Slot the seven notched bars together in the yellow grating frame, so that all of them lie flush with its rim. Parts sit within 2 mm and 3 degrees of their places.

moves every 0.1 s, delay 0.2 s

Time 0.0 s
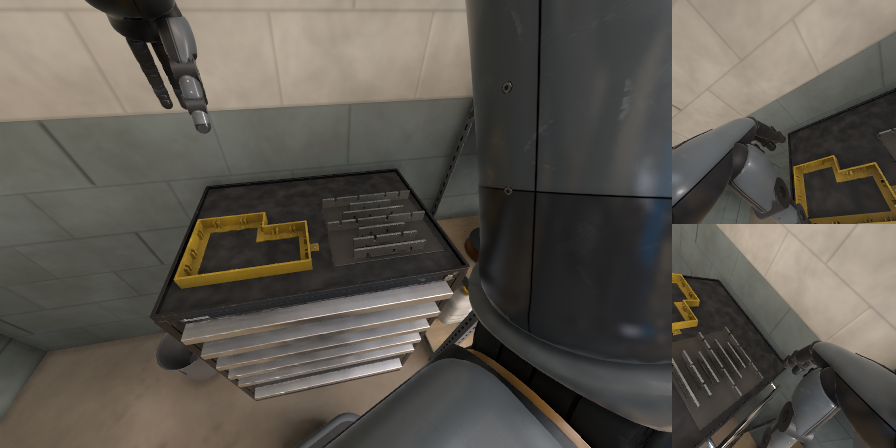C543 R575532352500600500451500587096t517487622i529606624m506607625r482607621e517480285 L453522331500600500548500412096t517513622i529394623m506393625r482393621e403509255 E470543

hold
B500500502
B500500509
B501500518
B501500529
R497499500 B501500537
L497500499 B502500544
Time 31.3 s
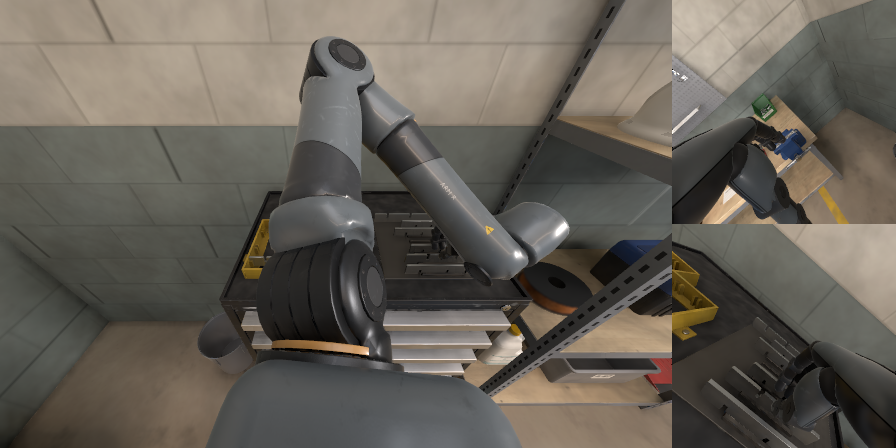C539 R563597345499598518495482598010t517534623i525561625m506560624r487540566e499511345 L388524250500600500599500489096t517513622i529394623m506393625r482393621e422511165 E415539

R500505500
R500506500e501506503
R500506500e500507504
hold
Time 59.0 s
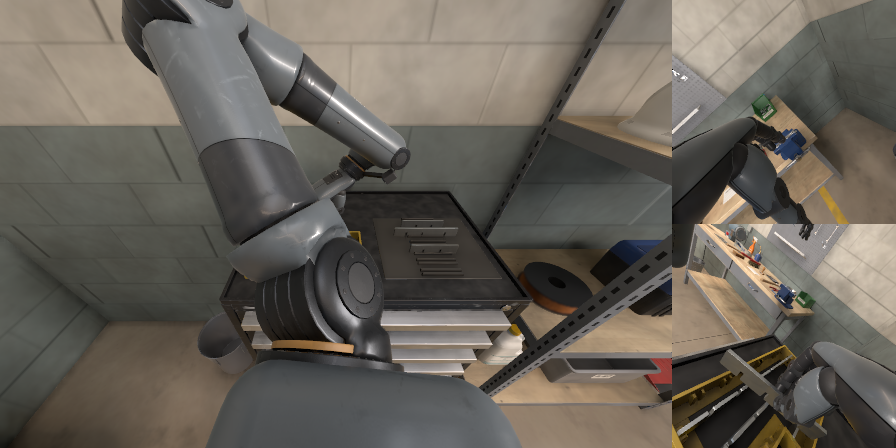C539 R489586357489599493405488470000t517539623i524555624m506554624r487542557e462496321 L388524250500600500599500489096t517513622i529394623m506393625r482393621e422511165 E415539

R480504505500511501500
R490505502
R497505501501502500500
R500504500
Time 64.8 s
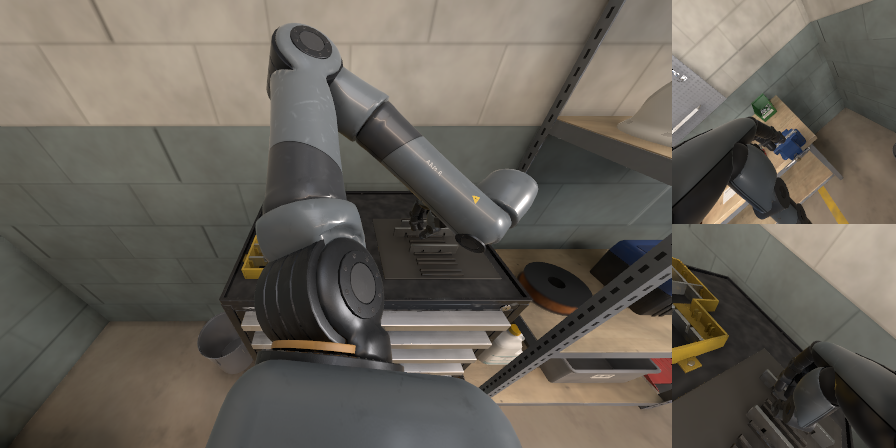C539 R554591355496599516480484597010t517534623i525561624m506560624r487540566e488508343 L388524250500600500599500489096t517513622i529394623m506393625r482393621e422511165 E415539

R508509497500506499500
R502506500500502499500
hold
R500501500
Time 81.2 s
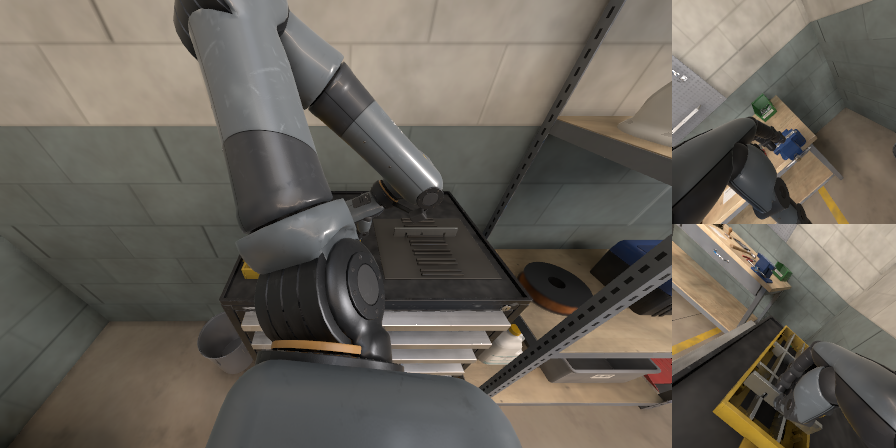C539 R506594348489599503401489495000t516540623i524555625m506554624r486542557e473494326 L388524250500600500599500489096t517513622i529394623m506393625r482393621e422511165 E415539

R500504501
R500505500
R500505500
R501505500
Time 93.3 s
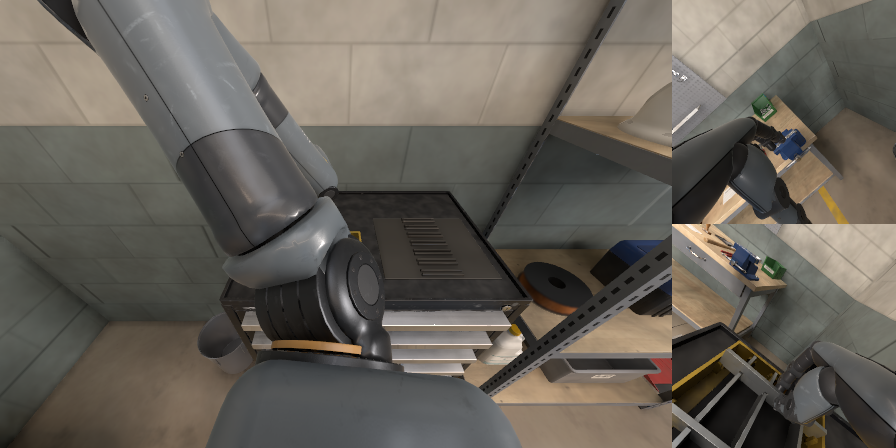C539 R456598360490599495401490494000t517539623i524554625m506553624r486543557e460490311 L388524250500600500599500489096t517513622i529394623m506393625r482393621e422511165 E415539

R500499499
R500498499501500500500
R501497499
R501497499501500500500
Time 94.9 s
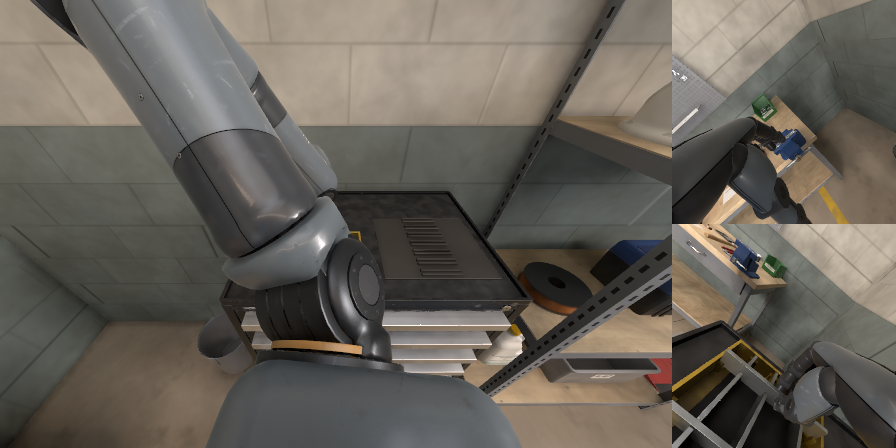C539 R456598360490600499401490494000t517539623i524554625m506553624r486543557e460490309 L388524250500600500599500489096t517513622i529394623m506393625r482393621e422511165 E415539

R500501499
R500504499500500499500
R501505499
R501505498i498479489
R501505498500500499500
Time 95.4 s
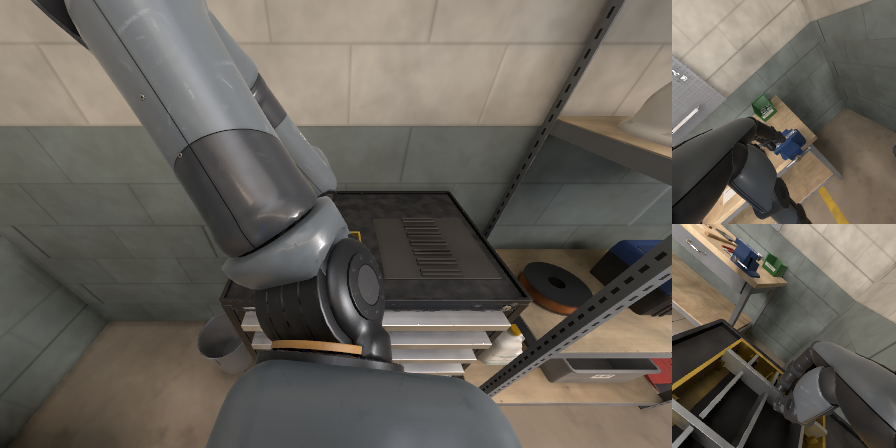C539 R456599360491600499401491494000t516539623i524554625m506553624r486543557e459490310 L388524250500600500599500489096t517513622i529394623m506393625r482393621e422511165 E415539

R501505499
hold
R501501498
hold
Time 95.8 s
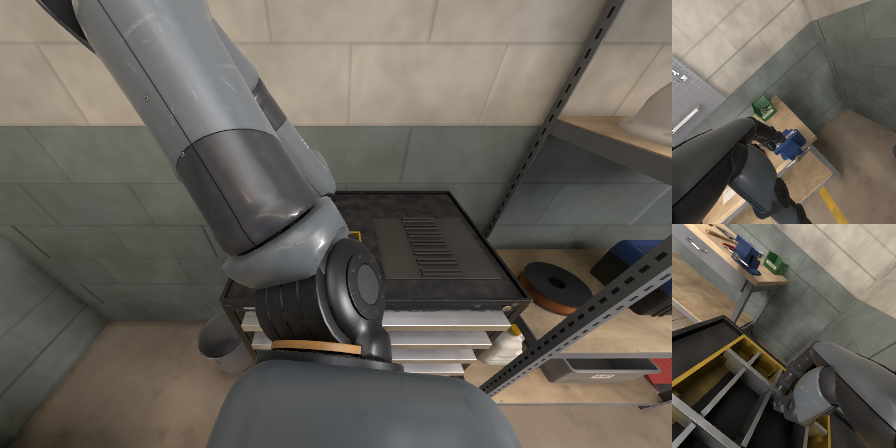C539 R456601360492600499401492494000t516539623i524554625m506553624r486543557e459491311 L388524250500600500599500489096t517513622i529394623m506393625r482393621e422511165 E415539

hold
Rt503518493i499489496m500492496
Rt499500500i500499500m500499500
R501499499t500499500i500501500m500501500
Rt500499500i500501500m500501500
Rt500499499i500502499m500502499
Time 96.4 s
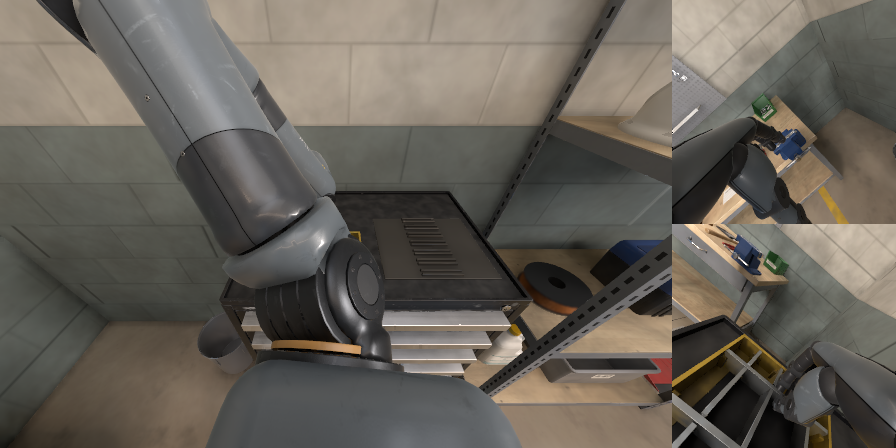C539 R456601360492600499401492494000t516538623i524555625m506554625r486543557e459491311 L388524250500600500599500489096t517513622i529394623m506393625r482393621e422511165 E415539

Rt500498499i500502499m500502499
Rt500497499i500504499m500504499
Rt500498500m500502500
R500496499i500503500
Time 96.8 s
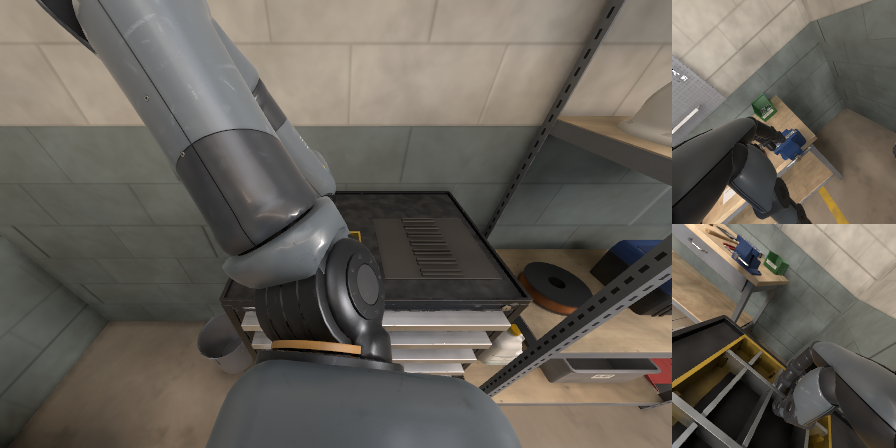C539 R456601360492600499400492494005t516536623i524558624m506557624r486543557e459491311 L388524250500600500599500489096t517513622i529394623m506393625r482393621e422511165 E415539

R499490499i500502501
R500481499
R502470500
R505463500i500499500m500501500r500499504
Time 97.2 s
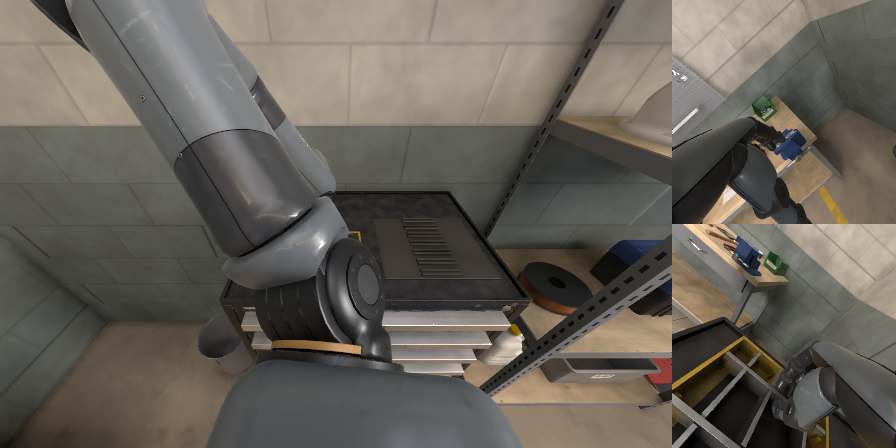C539 R456599359492600499400492494009t516534623i525561624m506559624r486543557e459490310 L388524250500600500599500489096t517513622i529394623m506393625r482393621e422511165 E415539

R509458500t501500501r500499505
R512458501r500499505
R512460502r500499505
R511468501r500499504
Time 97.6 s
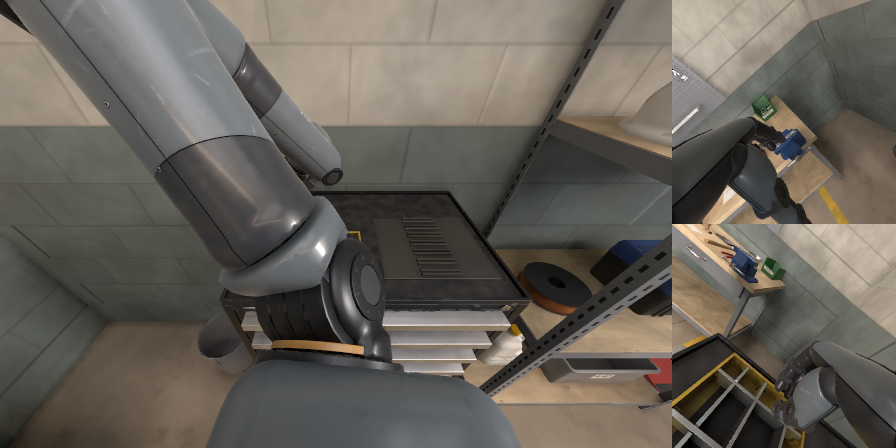C539 R458584360492600499400492494010t516534623i525561625m506560624r487542560e458487300 L388524250500600500599500489096t517513622i529394623m506393625r482393621e422511165 E415539

R509477501r500499503
R505486501r500499502
hold
hold
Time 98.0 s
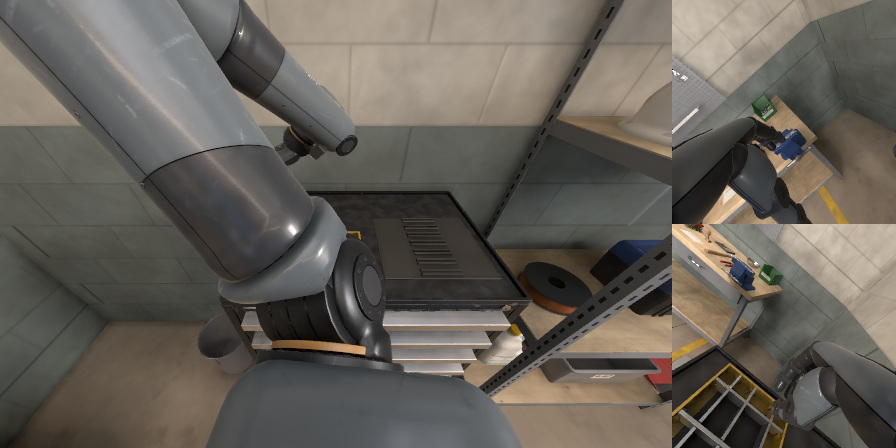C539 R463570360492600499400492494010t517534624i525560625m506560624r487541565e459485294 L388524250500600500599500489096t517513622i529394623m506393625r482393621e422511165 E415539

hold
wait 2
R501500500
hold
R500500501
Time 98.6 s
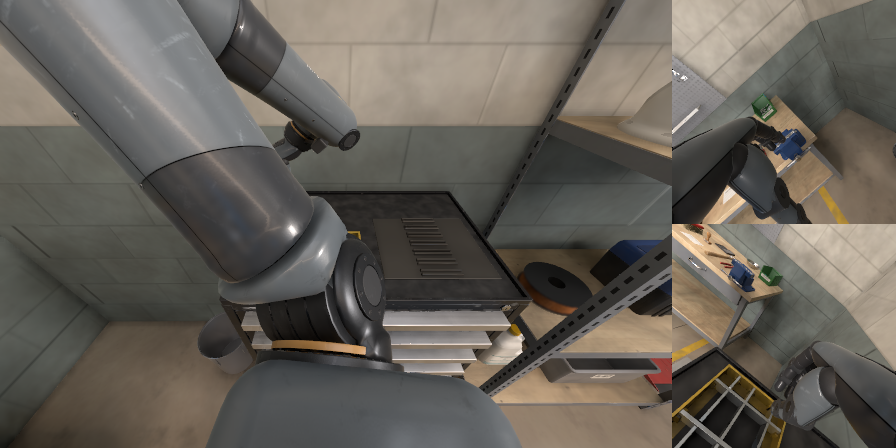C539 R463568360492600499400492494010t517534624i525560625m506560624r487540566e459485294 L388524250500600500599500489096t517513622i529394623m506393625r482393621e422511165 E415539

hold
R500500500
hold
hold
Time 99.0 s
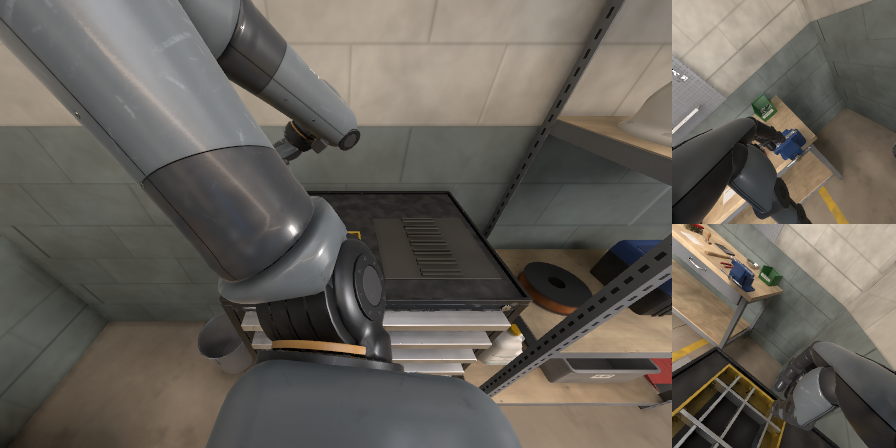C539 R463568360492600499400492494010t517534624i525560625m506560624r487540566e459485294 L388524250500600500599500489096t517513622i529394623m506393625r482393621e422511165 E415539

hold
hold
hold
hold
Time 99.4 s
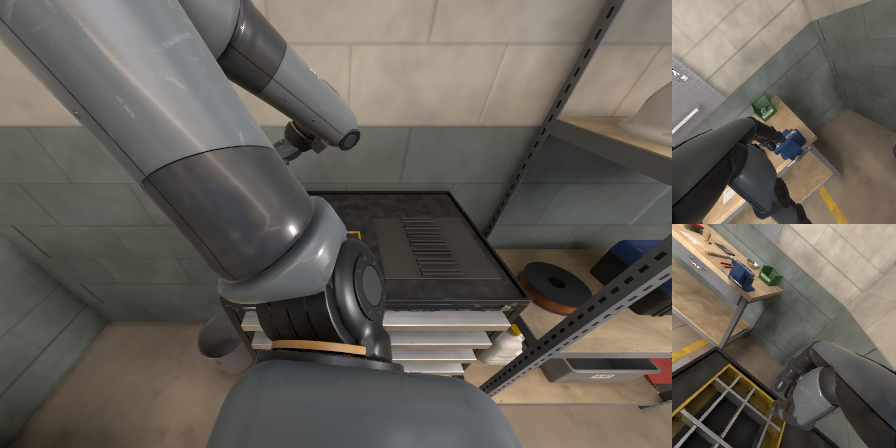C539 R463568360492600499400492494010t517534624i525560625m506560624r487540566e459485294 L388524250500600500599500489096t517513622i529394623m506393625r482393621e422511165 E415539

hold
hold
hold
hold
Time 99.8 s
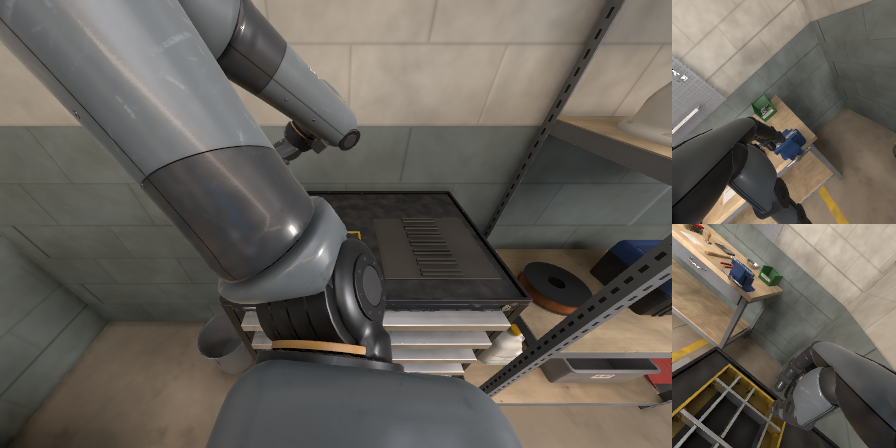C539 R463568360492600499400492494010t517534624i525560625m506560624r487540566e459485294 L388524250500600500599500489096t517513622i529394623m506393625r482393621e422511165 E415539

done
